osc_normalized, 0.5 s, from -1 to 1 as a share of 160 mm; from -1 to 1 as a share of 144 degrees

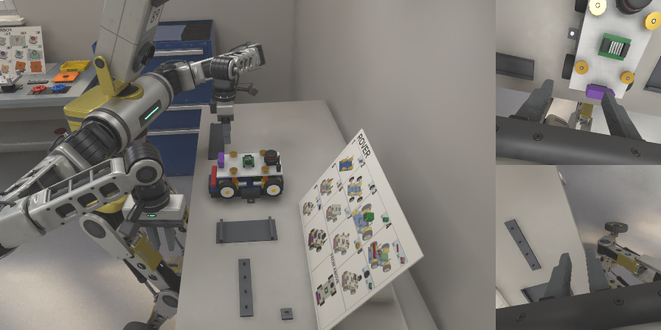R 328 -361 179, 0 0 -100, -96 -26 0, 21. L 303 96 177, -1 -1 -100, 33 -94 1, 67. Base. Camera 665 -789 753, -26 76 -59, 95 30 -3

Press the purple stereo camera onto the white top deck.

[0.000, 0.000, 0.000, 0.000, 0.000, 0.000, 0.62, 0.072, 0.687, 0.008, 0.001, 0.002, 0.000, -1.00, 0.000, 0.000, 0.000]
